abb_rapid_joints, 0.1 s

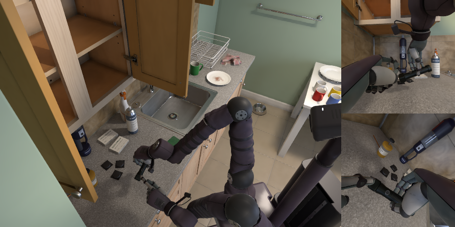R joints -90 5 -108 138 -94 29 93, 476 -424 1033, -8 -14 -99, 81 -59 2, 20, tips 15 23 139, 20 59 140, 4 58 140, -12 57 136, -28 56 121. L joints -53 50 -5 125 -6 -63 29, 455 -301 1024, 11 -82 -56, -76 29 -59, 0, tips 34 -88 106, 30 -117 140, 5 -32 67, -9 -29 61, -21 -30 56. Torso joints 555. Camera 528 279 2095, -19 -69 -70, -97 25 1
T_ROB_R: MoveAbsJ [-89.6,5.0,-108.0,137.8,-94.0,29.0,93.2], vmax, fine, tool0;
T_ROB_R: g_MoveTo 20.4;
T_ROB_R: Set_thumb [15.3,22.8,139.2];
T_ROB_R: Set_index [20.5,58.8,140.1];
T_ROB_R: Set_middle [3.7,57.6,140.2];
T_ROB_R: Set_ring [-12.1,56.7,136.2];
T_ROB_R: Set_little [-27.7,56.2,120.7];
T_ROB_L: MoveAbsJ [-53.3,49.6,-4.8,124.6,-5.5,-62.7,29.1], vmax, fine, tool0;
T_ROB_L: g_MoveTo 0.0;
T_ROB_L: Set_thumb [34.3,-88.5,105.7];
T_ROB_L: Set_index [29.5,-117.5,140.2];
T_ROB_L: Set_middle [5.1,-31.7,67.0];
T_ROB_L: Set_ring [-8.8,-29.2,61.3];
T_ROB_L: Set_little [-21.3,-30.3,56.3];
Set_torso [555.0];

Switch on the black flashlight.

T_ROB_R: MoveAbsJ [-89.6,7.3,-114.1,138.1,-106.8,23.4,93.8], vmax, fine, tool0;
T_ROB_R: g_MoveTo 5.6;
T_ROB_R: Set_thumb [14.9,57.7,127.2];
T_ROB_R: Set_index [19.8,40.1,132.8];
T_ROB_R: Set_middle [4.3,47.1,135.7];
T_ROB_R: Set_ring [-11.4,52.0,134.6];
T_ROB_L: MoveAbsJ [-56.0,53.1,-3.3,123.1,-0.5,-64.8,26.5], vmax, fine, tool0;
T_ROB_L: Set_thumb [34.2,-88.4,105.7];
T_ROB_L: Set_index [29.6,-117.6,140.2];
T_ROB_L: Set_middle [5.1,-31.8,66.9];
T_ROB_L: Set_ring [-8.7,-28.4,62.0];
T_ROB_L: Set_little [-21.5,-30.1,56.5];
